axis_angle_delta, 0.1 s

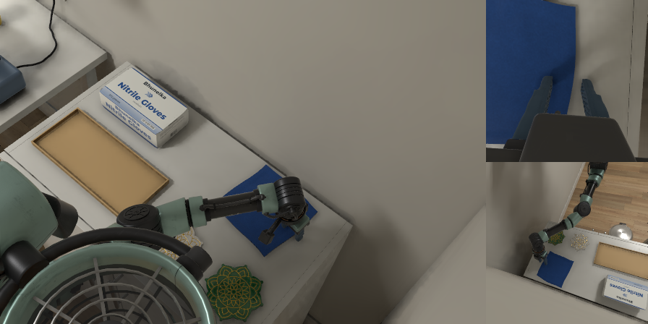R 658 -198 20, 24 -3 -97, -13 -99 0, 35. Camera 49 -432 1233, 47 31 -83, 64 -77 8

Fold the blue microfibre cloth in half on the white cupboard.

position: -0.1 0.0 -0.4
